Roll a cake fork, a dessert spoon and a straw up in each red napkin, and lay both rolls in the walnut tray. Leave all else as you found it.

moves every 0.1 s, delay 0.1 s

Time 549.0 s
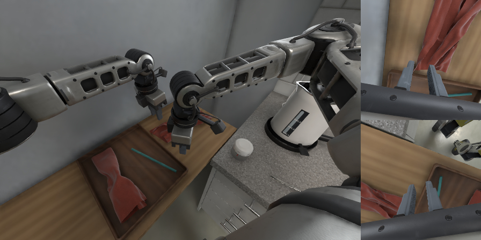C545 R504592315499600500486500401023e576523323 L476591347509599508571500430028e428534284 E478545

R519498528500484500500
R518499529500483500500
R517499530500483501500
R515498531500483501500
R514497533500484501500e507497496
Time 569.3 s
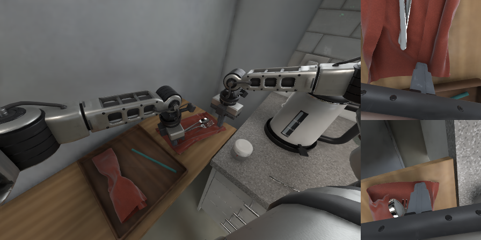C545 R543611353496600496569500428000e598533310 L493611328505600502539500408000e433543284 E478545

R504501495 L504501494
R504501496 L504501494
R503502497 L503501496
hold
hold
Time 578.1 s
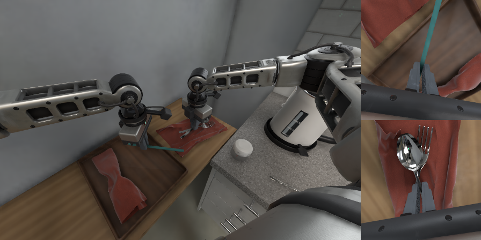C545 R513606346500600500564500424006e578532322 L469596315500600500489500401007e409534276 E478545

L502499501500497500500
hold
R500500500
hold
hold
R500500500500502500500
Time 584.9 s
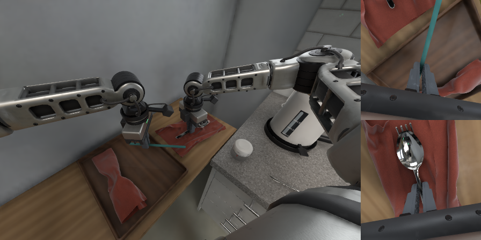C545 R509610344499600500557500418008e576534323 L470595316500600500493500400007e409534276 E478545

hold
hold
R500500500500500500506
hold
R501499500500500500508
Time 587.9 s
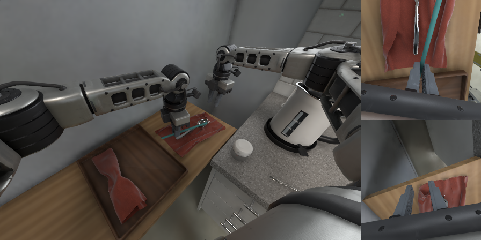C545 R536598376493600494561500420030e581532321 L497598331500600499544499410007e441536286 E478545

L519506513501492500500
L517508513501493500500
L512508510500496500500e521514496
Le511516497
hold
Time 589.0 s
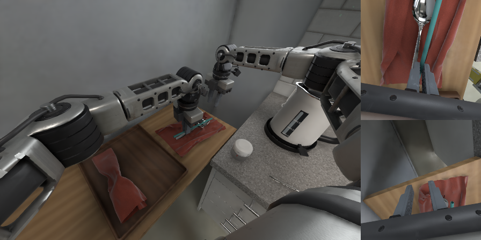C545 R536598376493600495561500420030e581532321 L504601336500600500553500415007e453542285 E478545

L504506499501500498500
L505507499501501498500
L506508500501501498500
L505508501501501498500
L505508501501501498500
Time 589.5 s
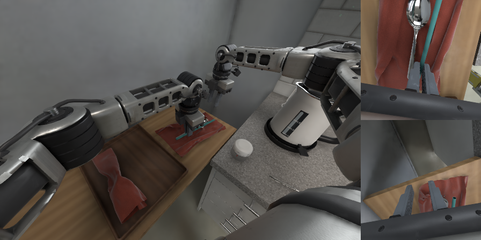C545 R536598376493600495561500420030e581532321 L507605336504600502552500415007e453545285 E478545

L504508501
L503507500501500499500
L502505500
L500503500500500500515
L500502500500500500504
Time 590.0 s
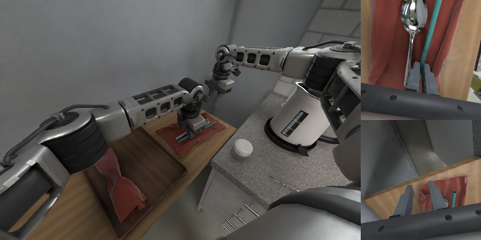C545 R536598376493600495561500420030e581532321 L509609336506600503552500414007e454546284 E478545

hold
hold
L500500500500500500503
hold
L500499499
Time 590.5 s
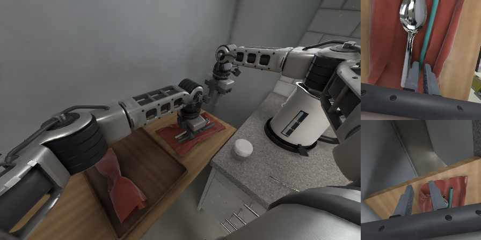C545 R536598376493600495561500420030e581532321 L509609336506600503551500414014e454546284 E478545

L500496499
L499493499
L496489499
L494487499500500500505
L495491499
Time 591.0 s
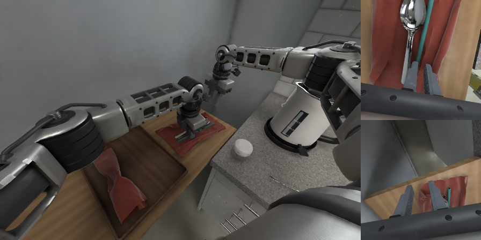C545 R536598376493600495561500420030e581532321 L508605336506600504551500414014e451544285 E478545

hold
L500500500500500500497
hold
hold
hold
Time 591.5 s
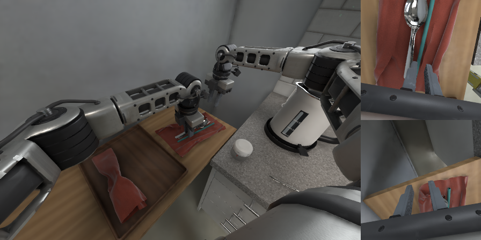C545 R536598376493600495561500420030e581532321 L507604336506600504552500414016e450544285 E478545

hold
R498500498 L497498500
R496499496 L493495500500501500505
R494498495 L488492500500502499500
R492499493501501499504 L485490500500502499505
R490499491501502499500 L481490502500502499500
R489499490 L478492503500503499503
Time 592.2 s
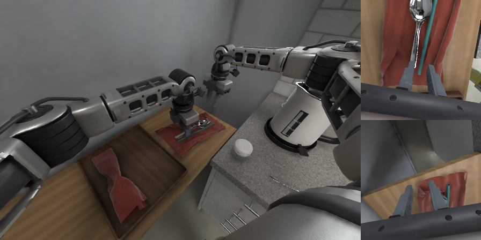C545 R533598373494600495560500420034e582531321 L501600336507600504549500413025e442542285 E478545

R490499491500501500500 L478495504500503499500
R490500491500502499500 L478497505500503499500
R491502490501502499500 L478499508501504499500
R490503489 L478500509501504499504
R491503490500502500500 L479502509500503499500
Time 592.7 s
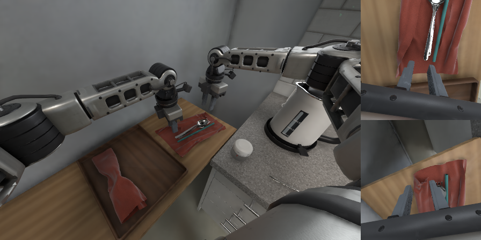C545 R528598368495600497557500418034e582531321 L489598339509599504543500410031e433542284 E478545

R491503491500502499500 L481504508500502499500
R493503493 L486504507501502499500
R495502495 L491503505
L496502503500501500500
hold
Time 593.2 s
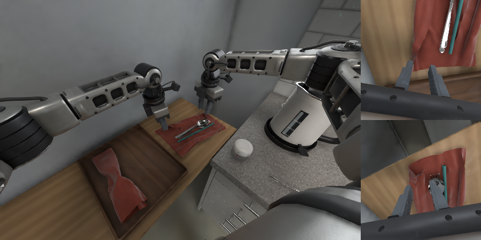C545 R524599364496600497556500417034e582531321 L481600342511599505540500408032e430543284 E478545

hold
hold
R501501501500500500503 L499501500
R502503502500500500495 L498503501500501500503
R503506503500499500500 L497506502
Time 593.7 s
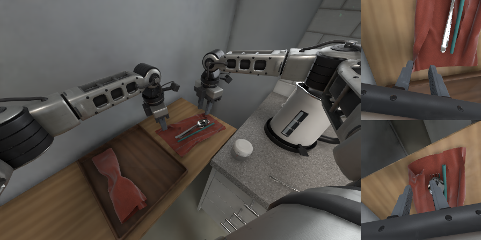C545 R524599364496600497556500417037e582532321 L481600343511599504540500408032e430543284 E478545

R503508504500498500497e499498501 L496507503501501500493
R504508504e498500500 L497509503501502500500
R504508503500499500500 L497510503
R503511502 L499511502500502500500
R502513501 L499511501
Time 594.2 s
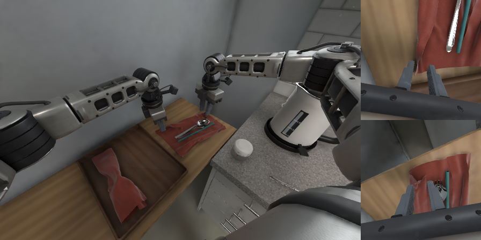C545 R526604366496600497558500418027e581533321 L479605344511599505537500407027e431545283 E478545

R500512501 L499510501500501500500
R500510500500500500503 L499509501
R500507500 L500507500
R500505501500500500496 L500504500
hold
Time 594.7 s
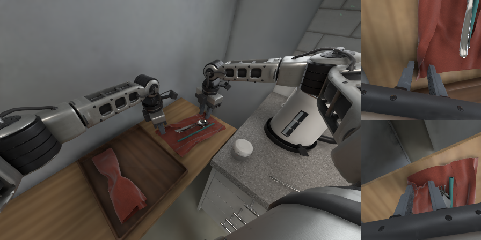C545 R526609367496600497558500418030e580535322 L479609344511599504536500407027e431547283 E478545

hold
R500501500500500500490 L500500500500500500493
R500501500500500500490
R499500500500500500503 L500500499
hold
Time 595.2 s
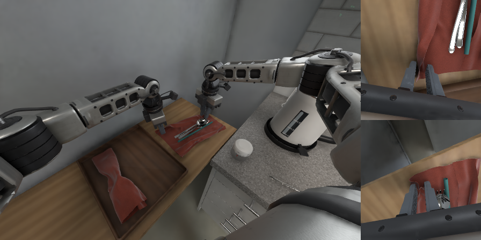C545 R526610367496600497558500418019e580535322 L479610344511599504536500407020e431547283 E478545

hold
hold
R500500501500500500491 L500500500500500500493
R500500501500500500491 L500501500
hold
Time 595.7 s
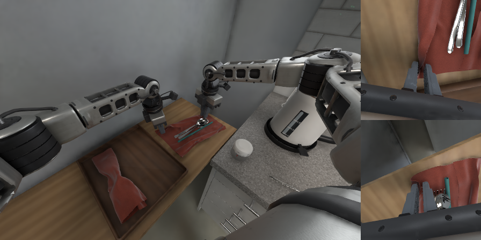C545 R526609367496600497558500418009e580535322 L479610344511599504536500407013e431547283 E478545

R500500500500500500503
R500500500500500500497 L500500500500500500493
R500500500500500500494 L500499500500500500493
R500500500500500500505 L500499500500500500505
hold
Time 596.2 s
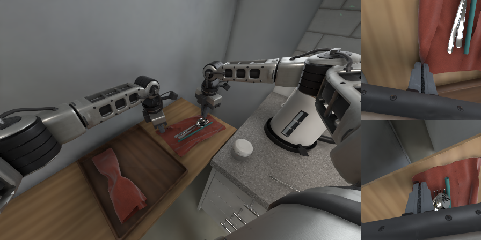C545 R526609367496600497558500418006e580535322 L479610344511599504536500407007e431547283 E478545

R500500500500500500495 L500500500500500500495
hold
R499500501
hold
hold
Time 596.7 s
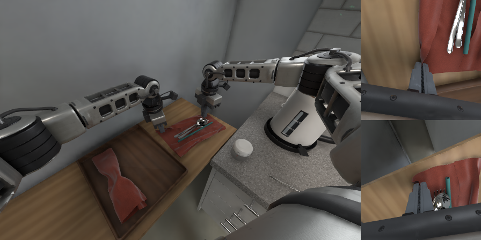C545 R526609367496600497558500418002e579535322 L479609344511599504536500407002e431547283 E478545

hold
R501500499 L500500500
hold
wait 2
R499499501 L500498500
R499497502 L500496499500499499500
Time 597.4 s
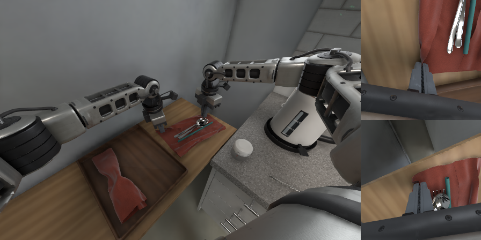C545 R526609367496600497558500418002e579535322 L479609344511599504536500407002e431547283 E478545

R498494502 L501493499500498499500
R498492502500501500500 L501491498500497500500
R499491502 L502489497500497501500
R499490501501501500500 L502489496500497500500
R500489500 L504489495501497500500
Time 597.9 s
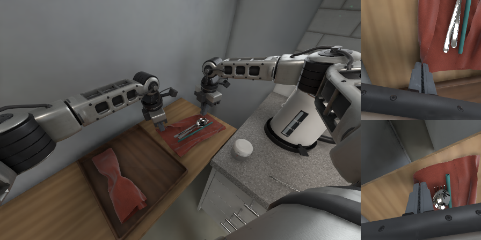C545 R525606368496600497557500418002e579533322 L480605343511599505540500408002e429545283 E478545

R501490499501501501500 L504489495501496501500
R501490498 L505490494501496502500
R501490498501501501500 L506493492501496502500
R502491497502501502500 L506494492502497501500
R503494497502501502500 L506495493502497501500
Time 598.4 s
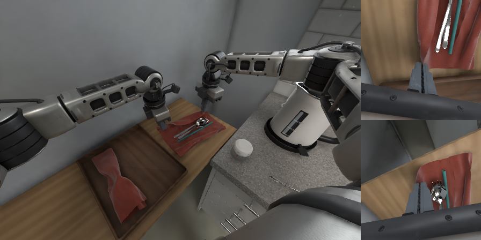C545 R526600367494600499556503417002e583531320 L482600339509599508546503411002e427542283 E478545

R504495495502501502500 L506496492502497502500
R505495494502501503500 L506497492502498502500
R505496493502501503500 L506498492502498502500
R505497494502501502500 L505499493502498502500
R504498496 L504499494
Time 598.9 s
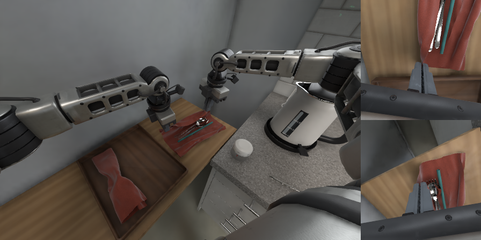C545 R528597364489599503554509416002e589531317 L486598335505599512550508414002e427541283 E478545

R502499498501500501500 L503500495501499501500
R501500499
hold
hold
hold
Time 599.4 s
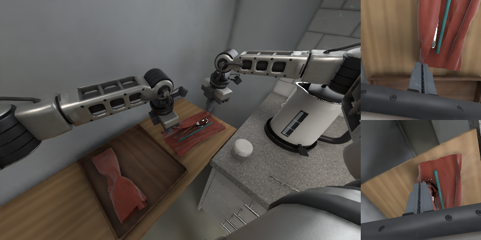C545 R529597363488599505554510416002e591531316 L487598334503599514551510414002e427541283 E478545

hold
R501499499 L501499499499500499500
R503498498499500499500 L503498497498500499500
R505496496498500498500 L504497495498499498500
R507496493497501498500 L505496494497499497500
R507497492497501497500 L506498492496499496500
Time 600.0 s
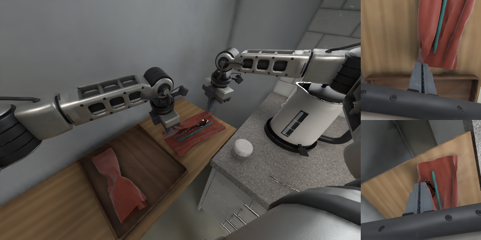C545 R531596361490600502553507416002e592530315 L488597332506599510552505415002e427541283 E478545

R507499492496500496500 L507501491495499496500
R508502491495499495500 L507504491495498495500
R508505490495500495500 L507505491495498495500
R508508491495500495500 L506506491495499495500
R507509492495500495500 L506508492496500496500
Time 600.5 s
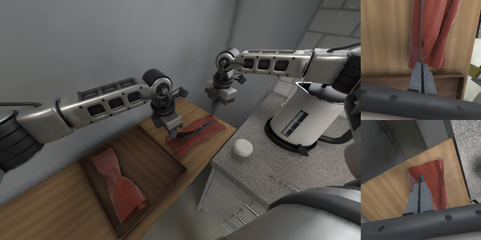C545 R535597357499600494554495416002e591530315 L492598327515599501554493416002e426545282 E478545

R506510494496500496500e496500503 L505509493497500497500
R505511495497500496500e496499503 L505509494497500497500e501511498
R503512496497500497500 L503510496497500497500
R501511498498500498500 L502510498
R500510499 L501509500
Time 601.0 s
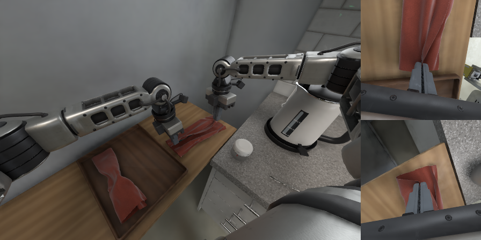C545 R537603354505599487553487416002e589531317 L494603324520598496553486416002e426549281 E478545

R500509500 L500509500
R500507500 L500507500
R499505500 L500505500
hold
hold
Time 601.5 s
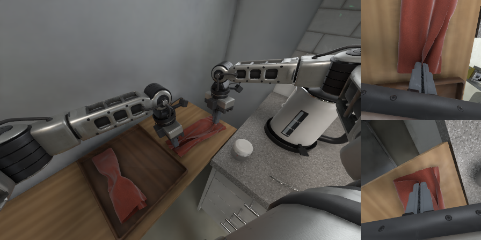C545 R537606354505599488553487416002e588532317 L494607324520598497553486416002e427551281 E478545

hold
hold
L499500501
R499499502500500501500 L498500501
R498498504501500501500 L496500503501500501500
R497498504502500501500 L495500505502500502500
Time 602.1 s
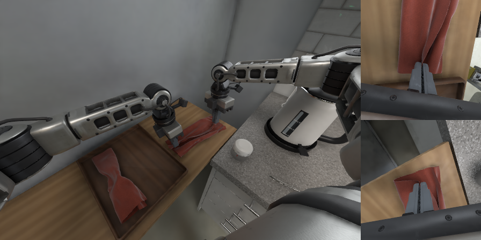C545 R537606355504599488553488416002e588532317 L493607325519598497553487416002e426551281 E478545

R496498505502500502500 L495500505502500502500
R497498505502500502500 L496500504502500502500
R497498504 L497500503
R498499502501500501515 L498499502501499501514
R499499501500500501508 L499499501500499500508
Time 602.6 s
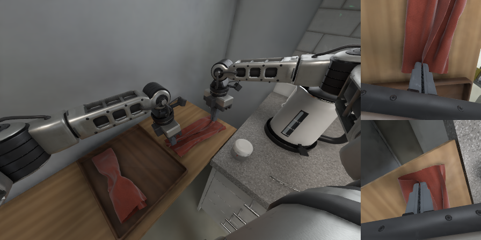C545 R535605357502600491554492416005e588532317 L491607327516599500554491416016e426550281 E478545

R500500500 L500500500500500500500
hold
R500500500500500500508 L500500500500500500508
hold
L501499500
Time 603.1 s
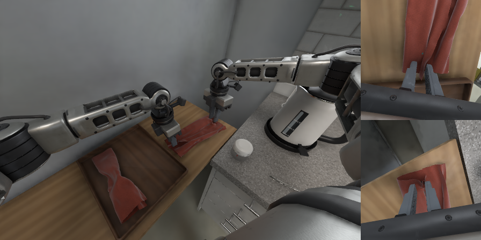C545 R535605357501600491554492416018e588532317 L491607327517599500554491416018e426550281 E478545

hold
L500499500
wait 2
R500500499
R500499499
R500497500 L500498500
R500494500501500500505 L500495500501500501505
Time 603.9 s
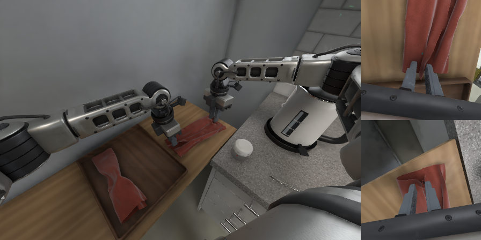C545 R535604357501600491554492416018e588532317 L491606327517599500554491416018e426549281 E478545

R500491499502500501500 L501492500502501502500
R500490499502500502500 L502491500502501502500
R502492498502499502500 L503492499502500502500
R504494496502499502500 L504493498502498502500
R507496492502498502500 L505494495502497502500
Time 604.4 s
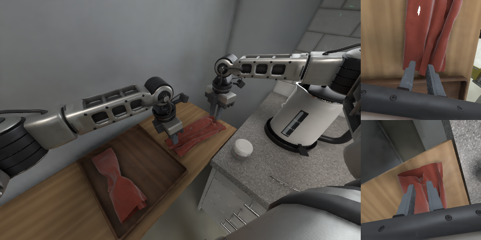C545 R536600356499600495554496416023e592530315 L493602326513599504555496416023e427546282 E478545

R509497489502498502504 L507495492502497502505
R509499489502498502500 L507497491502497502500
R508501491 L507499491501497502500
R507504492500499500497 L507502492500497501500
R506505493500499500500 L507503493500498500500
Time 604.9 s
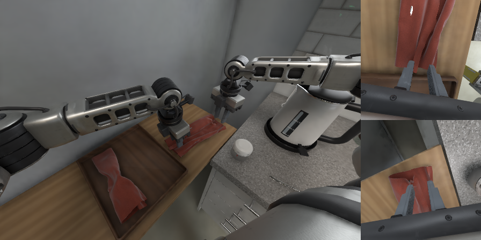C545 R540600350496600497557500418026e599531309 L496601322509599507560500420028e428545283 E478545

R505505495500499500500 L505503495
R503504496 L503503497500499500503
hold
L500501499500500500495
hold
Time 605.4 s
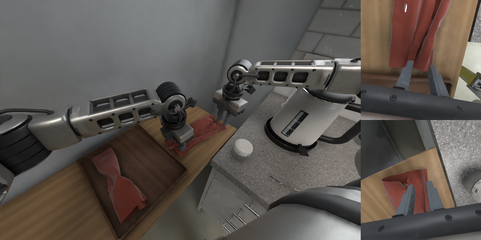C545 R542602349496600497558500418024e601531308 L498602320509599507561500420026e429546283 E478545

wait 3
R500501500 L500501500
R500502499 L501503500
R499504498 L501506500
R498506497500500501503 L501507500500499499503
R498507497 L501508499
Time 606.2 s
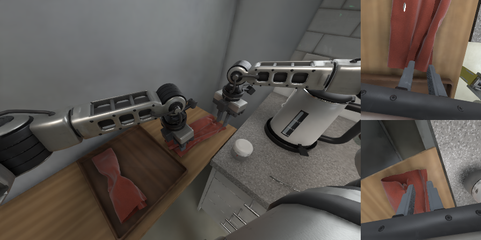C545 R542603348496600497558500418025e601532308 L498604320509599507561500420026e429547282 E478545

R499508498500501500495 L501508499500500500496
R499509498 L501508500500500500500
R499508498 L501508500
R499507499 L500507500
R499507500 L500506500
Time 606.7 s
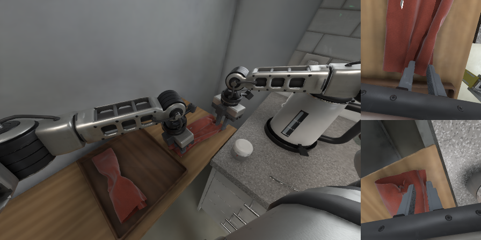C545 R541607347495600497557500418022e600533308 L499608320510599507561500421024e429550282 E478545

R500506500 L500505500
R500504500 L500503499
R500502500
L499500500
hold
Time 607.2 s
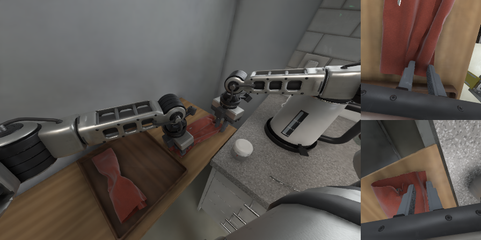C545 R541609347495600497557500418022e600533309 L498610320510599507561500421024e429550282 E478545

R500500500500500500495 L500500500500500500490
L501500500500500500490
R500499499
L500501500500500500504
hold
